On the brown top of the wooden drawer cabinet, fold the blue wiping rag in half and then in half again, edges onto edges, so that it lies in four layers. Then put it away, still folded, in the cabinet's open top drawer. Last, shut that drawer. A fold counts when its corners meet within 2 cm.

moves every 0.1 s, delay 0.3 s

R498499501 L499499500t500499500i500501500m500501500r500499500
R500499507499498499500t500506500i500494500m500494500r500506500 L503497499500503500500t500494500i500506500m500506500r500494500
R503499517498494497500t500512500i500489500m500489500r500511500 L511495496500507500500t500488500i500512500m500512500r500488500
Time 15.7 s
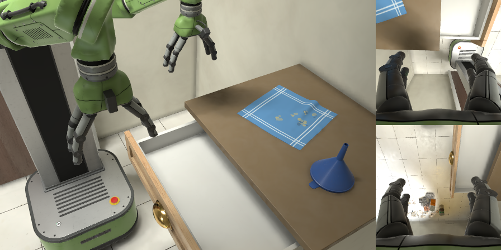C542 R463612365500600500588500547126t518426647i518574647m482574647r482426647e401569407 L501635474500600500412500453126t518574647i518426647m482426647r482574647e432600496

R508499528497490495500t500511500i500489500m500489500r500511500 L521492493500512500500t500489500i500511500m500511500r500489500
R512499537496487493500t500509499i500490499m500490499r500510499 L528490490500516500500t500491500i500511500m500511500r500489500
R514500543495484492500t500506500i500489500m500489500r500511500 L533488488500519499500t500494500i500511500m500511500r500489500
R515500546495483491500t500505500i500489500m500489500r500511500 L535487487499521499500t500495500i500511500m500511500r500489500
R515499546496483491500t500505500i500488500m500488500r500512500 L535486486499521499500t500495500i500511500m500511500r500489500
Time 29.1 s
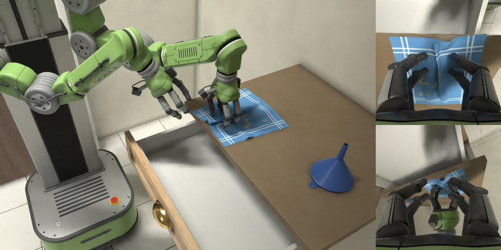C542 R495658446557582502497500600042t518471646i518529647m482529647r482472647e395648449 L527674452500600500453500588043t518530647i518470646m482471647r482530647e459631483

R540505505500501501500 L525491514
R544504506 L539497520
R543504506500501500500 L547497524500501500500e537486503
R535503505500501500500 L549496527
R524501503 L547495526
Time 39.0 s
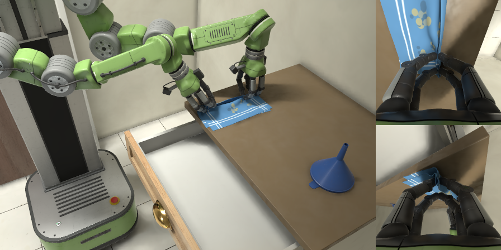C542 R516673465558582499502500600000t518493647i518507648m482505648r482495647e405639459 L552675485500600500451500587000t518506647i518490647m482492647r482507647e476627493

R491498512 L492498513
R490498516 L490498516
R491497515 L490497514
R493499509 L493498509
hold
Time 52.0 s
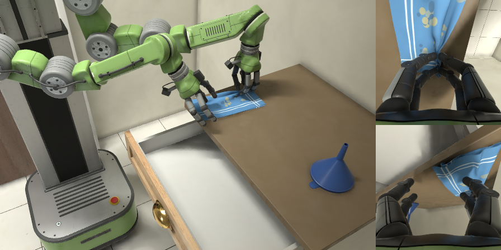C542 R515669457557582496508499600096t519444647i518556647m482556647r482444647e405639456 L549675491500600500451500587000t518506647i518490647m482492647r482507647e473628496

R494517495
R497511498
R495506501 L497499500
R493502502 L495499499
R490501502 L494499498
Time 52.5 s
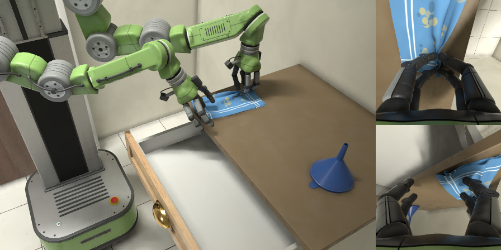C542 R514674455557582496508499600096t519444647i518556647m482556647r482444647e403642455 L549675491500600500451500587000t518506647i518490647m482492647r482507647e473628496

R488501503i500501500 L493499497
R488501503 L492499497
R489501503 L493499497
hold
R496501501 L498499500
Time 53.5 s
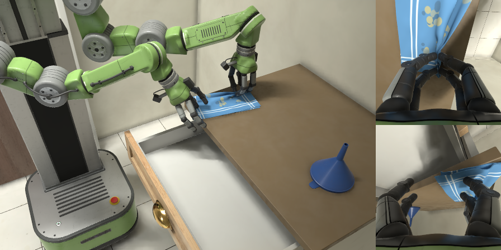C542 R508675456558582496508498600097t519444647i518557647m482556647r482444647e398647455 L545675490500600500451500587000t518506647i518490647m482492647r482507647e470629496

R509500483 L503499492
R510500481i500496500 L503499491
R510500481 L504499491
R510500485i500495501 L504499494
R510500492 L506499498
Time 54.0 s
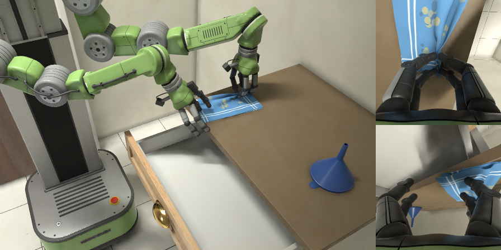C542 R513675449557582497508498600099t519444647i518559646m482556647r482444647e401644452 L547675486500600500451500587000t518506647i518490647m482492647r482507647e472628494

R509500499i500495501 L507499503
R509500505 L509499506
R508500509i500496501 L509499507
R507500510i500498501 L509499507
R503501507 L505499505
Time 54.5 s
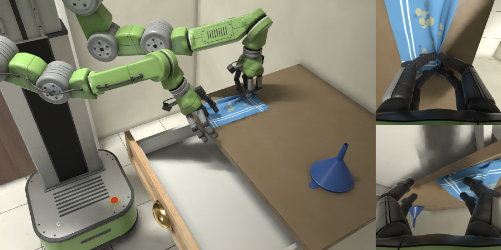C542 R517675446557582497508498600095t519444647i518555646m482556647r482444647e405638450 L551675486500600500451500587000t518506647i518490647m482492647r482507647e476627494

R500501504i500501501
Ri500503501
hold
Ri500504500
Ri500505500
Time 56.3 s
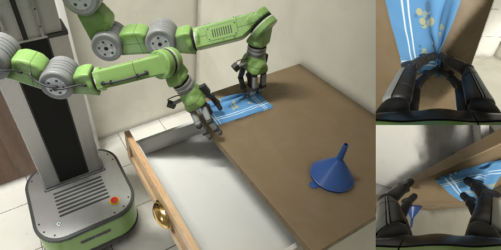C542 R520675449558582497508498600098t519444647i518558646m482556647r482444647e407636452 L554675488500600500451500587000t518507646i518491646m482492647r482508647e478627494

Lt500509500i500488501m500488501r500512501
Ri500500501 Lt500501500i500497500m500497500r500503500
hold
hold
hold
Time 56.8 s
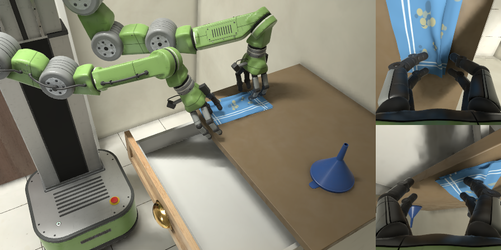C542 R520675449558582497508498600098t519444647i518558647m482556647r482444647e407636452 L554675488500600500451500587043t518530646i518470646m482470646r482530646e478627494

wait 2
Ri500499500
L499498500
L499489500
Ri500499500 L498478500
L494477500500506500500
L489485499500514500500
L484494498500521500500
L482498497500525500500
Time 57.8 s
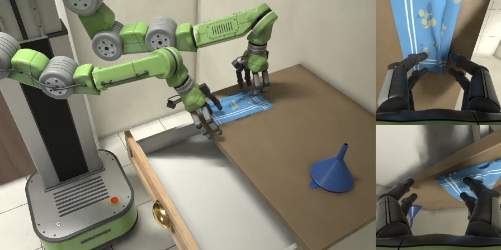C542 R520675449557582497508498600097t519444647i518557646m482556647r482444647e407636452 L553668487500600500454500589042t518529647i518471646m482471646r482530646e478623494

L481500497500527501500
Ri500498500 L480501497500527501500
Re500499501 L480501498500527500500e485506500
L480501498500528500500e485509500
R499493500 L480500498500528500500e486509500
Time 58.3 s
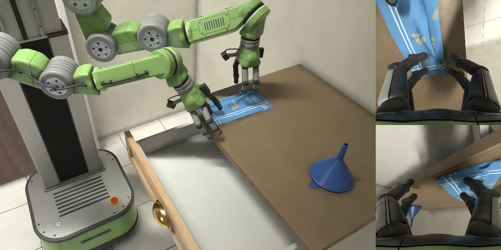C542 R520675449558582497508498600097t519444647i518557646m482556647r482444647e407636452 L546667486500600500490500600042t518529647i518471646m482471646r482530646e470622494

R499485498i500498501 L480500497500528501500e486508500
R500483490499501500500e503494500 L480500497500527501500e487510500
R500489481499503500500i500501500e503491493 L480500497500527500500e487509500
R501495474499504500500e503491490 L480501497500527500500e486508500
R501496473500505500500e503491489 L479501497500528501500e486506500
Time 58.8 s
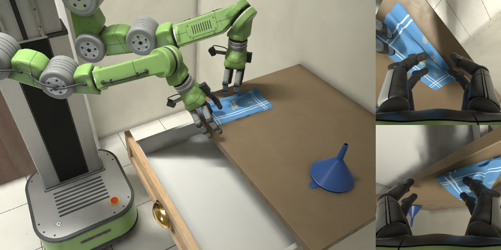C542 R520671447557582496509499600096t519444647i518556647m482556647r482444647e408635451 L535668485500600500543500590042t518529647i518471646m482471646r482530646e461627494

R501498475500504500500e503493490 L480501498500527501500e486507500
R501498477499504500500e504494491 L481500498500526500500e487508500
R500498485 L485500499500521500500e490508500
L489500499500515501500e494506500
L493500500500508501500e498503500
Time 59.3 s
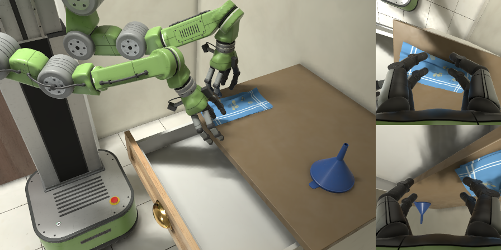C542 R521670435557582492515500599097t519444647i518557647m482556647r482444647e409632446 L526668483500600500577500564042t518529647i518471646m482471646r482530646e453631495

Le500501499
hold
L499499500500500500500
hold
hold
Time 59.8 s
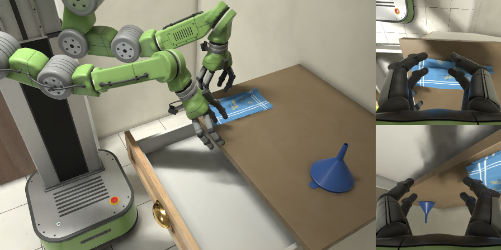C542 R521670432556582490517500599097t519444647i518557647m482556647r482444647e410632446 L522669483500600500587501549042t518529647i518471646m482471646r482530646e451633495

R498504502 L497507500500503500500
R498509504 L495514500500505500500
R498511505 L496516500500504500500
R498508504 L497512500
R498507502 L498510500
R498505501 L498508500
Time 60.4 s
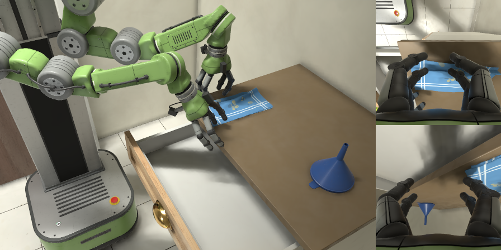C542 R521673433556582490517500599097t519444647i518557647m482556647r482444647e409633446 L522673483499600500590501545042t518529647i518471646m482471646r482530646e450636495

R498503501 L499504500
hold
R497502502500500500500
R495502503
R493502504
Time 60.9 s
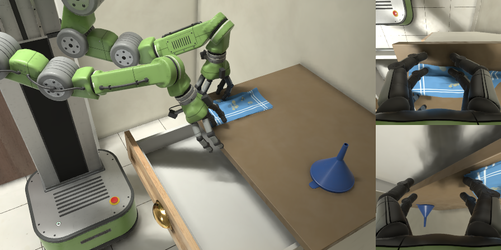C542 R521675434557582490517500599097t519444647i518556646m482556647r482444647e409634446 L521677483499600500590501544042t518529647i518471646m482471646r482529646e450639495

R493502504
R495502503
hold
hold
R500502500
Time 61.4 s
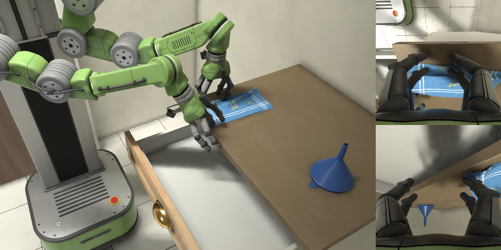C542 R519675435557582491517499599097t519444647i518556646m482556647r482444647e407636447 L521677483499600500590501544042t518529647i518471646m482471646r482529646e450639495

R502502498
R503502496i500500501
R503501496
R502501497
Ri500497501
hold
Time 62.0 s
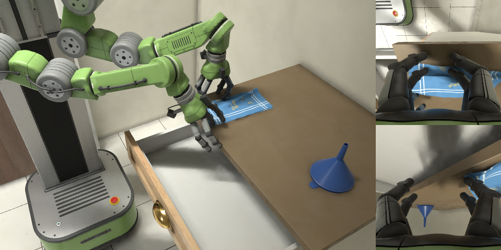C542 R520675434557582491516499599099t519444647i518559646m482556647r482444647e409634446 L521677483500600500590501544042t518529647i518471646m482471646r482529646e450639495

Ri500496501
Ri500495501
R498497500e501494501 L499495501e501497500
R498489500i500494501e501486501 L499487501e501489500
R499478500i500496500e501479501 L499477500e501480500
R498473500i500501500e502477500 L498473500e501476500
R498474500i500502499e501477500 L498474500e501477500
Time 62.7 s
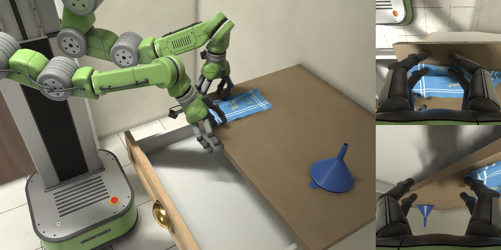C542 R521674434557582491517500599096t519444647i518556647m482556647r482444647e409631446 L521676483499600500590501544042t518529647i518471646m482471646r482529646e450637495

R498478500e501477500 L498478501e501479500
R499478501e501477500 L499479501e501480500
R499480501i500501500e501478500 L499481501e501481500
R499486501e501481500 L499487500e501486500
R498495500
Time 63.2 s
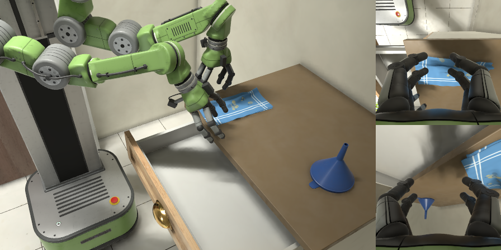C542 R521662434557582490517500599096t519444647i518556647m482556647r482444647e409620446 L521664483500600500590501544042t518529647i518471646m482471646r482529646e450625495

hold
R498500500
hold
hold
R490499495500501500500 L503500497t500502500i500498500m500498500r500502500
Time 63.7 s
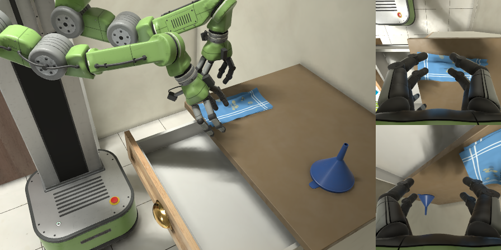C542 R521658434557582490517500599097t519444647i518557647m482556647r482444647e409616446 L521660483499600500590501544042t518529647i518471646m482471646r482529646e450622495

R480499487501502501500 L508501494500501500500
R469500478501503503500 L511502492m500499500
R461500471501504503500 L512502491
R455501468501505503500 L514502489500500499500
R453501467501505504500e485516493 L515503488e514493494
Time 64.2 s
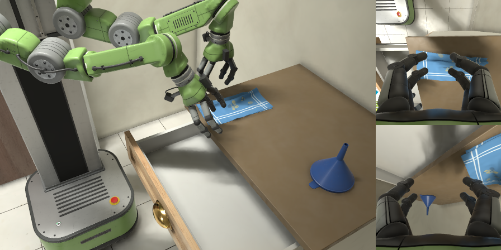C542 R516658430556582490518499598097t519444647i518557647m482556647r482444647e404622444 L524660481499600500590501544045t518531647i518469646m482469646r482531646e453622494

R454500467501505504500e477518487 L517503488500501499500e515492494
R454500466502505504500 L517503488e517497494
R453503466502505504500 L514503489e516502494
R454500466501505504500e488507492 L512501491e511500495
R453501467501505504500e480512489 L509502493
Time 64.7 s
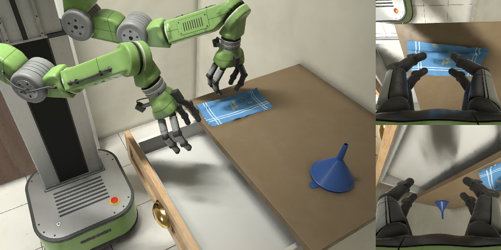C542 R491659412549586487527499596097t519444647i518557647m482556647r482444647e391634438 L533663474499600500590501543046t518531647i518469646m482469646r482531646e461620491

R453501467501505504500e479512487 L508502494
R453501466501505504500e481509488
R454501466501505504500e482506489 L501498499
R454501466501505504500e482504489 L499499501500501499500
R453501466502505504500
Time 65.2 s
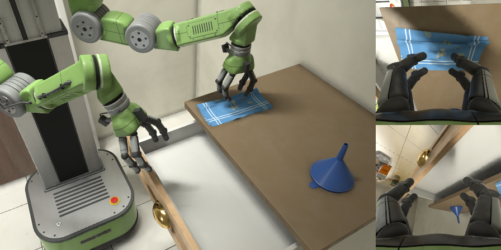C542 R468660395543589485536498593097t519444647i518557647m482556647r482444647e379640433 L538664471499600500590500543046t518531647i518469646m482469646r482531646e466620489

R453500466502505504500
R454501466501505504500
R454501466501505505500
R454501467501505504500
R454501467501505504500
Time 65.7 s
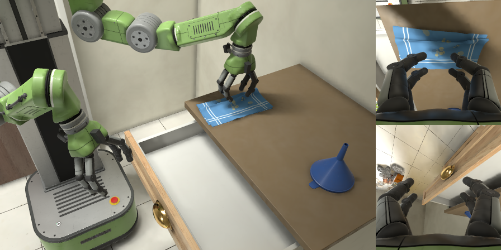C542 R445661378536592485543498590097t519444647i518557647m482556647r482444647e369643427 L538664471500600500591500542046t518531647i518469646m482469646r482531646e466620489

R454501467501505504500
R456501468501505504500
R460501471501504504500
R470501479501503503500
R481500487500502502500
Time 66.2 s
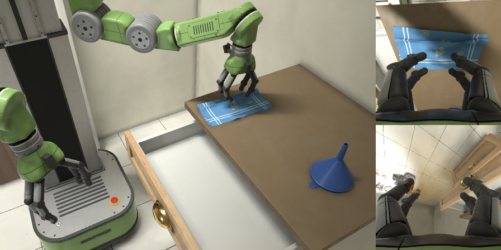C542 R424661363530594484550499586097t519444647i518557647m482556647r482444647e361642422 L538664471500600500591500542046t518531647i518469646m482469646r482531646e466620489

R490500494
hold
hold
hold
hold
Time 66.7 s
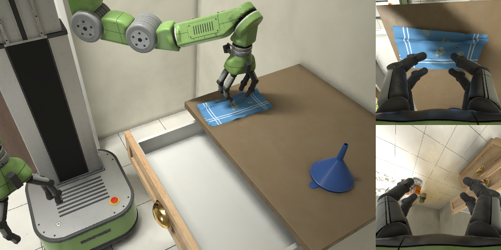C542 R413662354526595484554500584097t519444647i518557647m482556647r482444647e359641419 L539664471500600500591500542046t518531647i518469646m482469646r482531646e466620489

hold
R500499501
hold
hold
hold
L499513500500501500500
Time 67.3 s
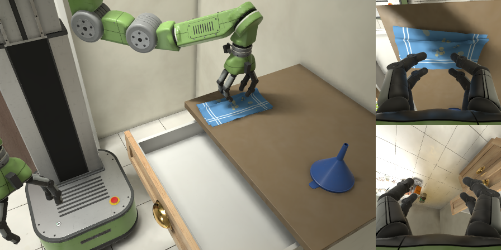C542 R413662355525595484554500584097t519444647i518557647m482556647r482444647e359641419 L538664471500600500591500542046t518531647i518469646m482469646r482531646e466620489

L499525500500502500500
R499500500 L499527500500502500500
L499520500499502499500
L499515500
L498512500
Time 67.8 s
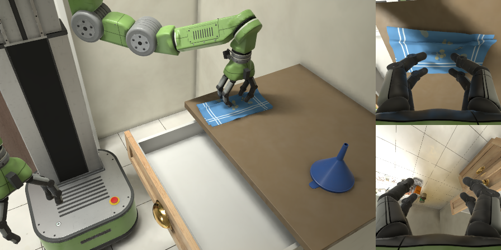C542 R413662355525595484554500584097t519444647i518557647m482556647r482444647e359641419 L539672471500600500592500540046t518531647i518469646m482469646r482531646e465624489

L499506500
hold
hold
Lt500497500i500502500m500502500r500498500
Lt500495500i500504500m500504500r500496500
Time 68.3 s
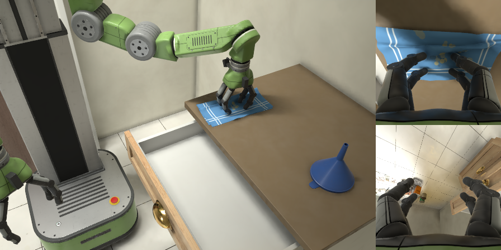C542 R413662355526595484554500584097t519444647i518557647m482556647r482444647e359641419 L539677470500600500592500539046t518531647i518469646m482469646r482531646e465627489

Lt500495500
Lt500495500i500504500m500504500r500496500
Lt500495500i500504500m500504500r500496500
Lt500495500i500504500m500504500r500496500
Lt500495500i500504500m500504500r500496500
Lt500495500i500504500m500504500r500496500
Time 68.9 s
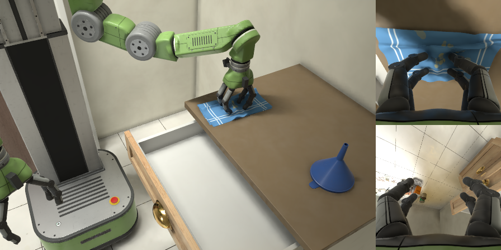C542 R413662355525595484554500584097t519444647i518557647m482556647r482444647e359641419 L539677470500600500592500539036t518525647i518473646m482473646r482527646e465627489

Lt500495500m500504500r500496500
Lt500495500i500504500m500504500r500496500
Lt500495500m500504500r500496500
Lt500495500i500503500m500504500
Lt500496501i500503501m500504501r500496501
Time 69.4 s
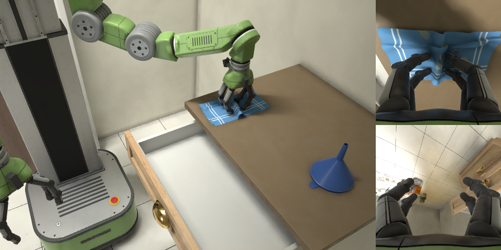C542 R413662355525595484554500584097t519444647i518557647m482556647r482444647e359641419 L539677470501600500592500539023t518517646i518478646m482479646r482521646e465627489

Lt500496501i500503501m500504501
Lt500495500i500504500m500504500r500496500
Lt500494500i500505500m500506500r500495500
Lt500494500i500505500m500505500r500495500
L498501501t500495500i500505500m500505500r500495500
